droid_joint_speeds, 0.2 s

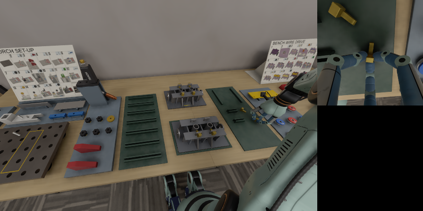R joints 53 24 94 11 56 69, 306 -408 19, 0 0 -100, -61 -79 0, 9, tips 0 -15 145, 11 8 144, -7 4 143. Torso joints 146. Base. Camera 60 199 536, 64 -9 -77, -14 -99 0

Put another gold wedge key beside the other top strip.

[0.01, -0.08, -0.04, -0.01, 0.12, -0.05, 1.00, 0.000, -0.013, 0.009, 0.019, 0.006, 0.015, -0.020, 0.010, 0.015, 0.000, 0.000, 0.000, 0.00]
